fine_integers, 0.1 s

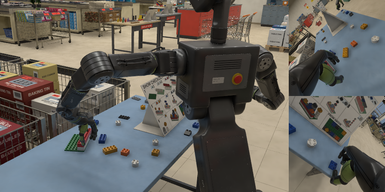R 470 -269 31, 0 0 -100, 70 72 0, 27, tips 16 18 106, 16 76 108, 6 44 75, -10 40 67, -22 39 60. L 150 522 103, 0 0 -100, -71 71 0, 47, tips 15 -16 124, 24 -77 126, 6 -78 125, -10 -40 66, -21 -39 59. Base. Camera -1021 627 748, 89 -28 -35, -29 -96 2
46963,-26911,3116,-11802,-29088,46,2680,1621,1811,10643,1626,7581,10755,635,4401,7464,-997,3978,6659,-2170,3875,5965,15029,52186,10298,11967,-29004,-29,4652,1485,-1591,12419,2411,-7722,12562,620,-7763,12515,-991,-3977,6581,-2132,-3891,5942,0,0,0

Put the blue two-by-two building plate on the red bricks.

47088,-26940,3056,-11811,-29107,-1,2702,1645,1777,10691,1583,7551,10713,637,4400,7455,-1050,3965,6706,-2128,3893,6031,15055,52190,10298,11970,-29010,-33,4650,1491,-1555,12425,2413,-7715,12564,615,-7821,12520,-993,-3977,6583,-2062,-3902,5894,12,1,0
